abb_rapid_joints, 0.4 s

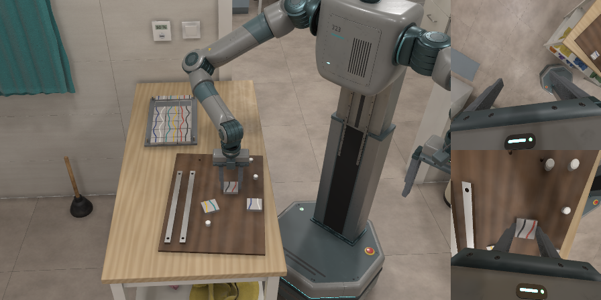R joints 51 41 -85 109 -125 79 27, 482 -200 34, 0 0 -100, -67 74 0, 54. L joints 86 68 -61 100 93 -115 33, 539 489 476, 0 0 -100, 0 -100 0, 128. Torso joints 895. Base. Camera 1397 626 1262, -56 -52 -65, -68 73 0
T_ROB_R: MoveAbsJ [50.7,41.3,-85.4,108.5,-125.1,79.1,27.3], vmax, fine, tool0;
T_ROB_R: g_MoveTo 54.3;
T_ROB_L: MoveAbsJ [85.8,67.5,-60.8,100.0,92.9,-115.1,32.7], vmax, fine, tool0;
T_ROB_L: g_MoveTo 128.0;
Set_torso [895.3];
Set_base [0.0,0.0,0.0];

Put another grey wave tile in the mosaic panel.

T_ROB_R: MoveAbsJ [49.0,50.6,-80.7,118.0,-123.7,81.8,42.8], vmax, fine, tool0;
T_ROB_R: g_MoveTo 46.3;
T_ROB_L: MoveAbsJ [85.8,67.6,-60.8,100.1,93.0,-115.2,32.9], vmax, fine, tool0;
Set_base [0.0,-0.1,0.0];
